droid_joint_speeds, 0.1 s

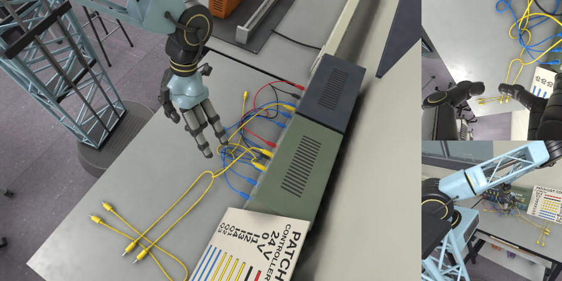R joints 54 72 54 113 -96 62 77, 628 -188 177, 0 -24 -97, 94 -33 9, 25, tips 0 -26 158, 30 125 157, 0 23 160, -30 123 159. Torso joints 852. Camera 811 -469 712, -15 44 -89, 93 37 3

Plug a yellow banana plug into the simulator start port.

[0.38, 0.01, -0.06, -0.07, 0.09, 0.00, 0.35, 0.83, 0.000, 0.000, 0.000, 0.000, 0.000, 0.000, 0.000, 0.000, 0.000, 0.000, 0.000, 0.000, -0.015]
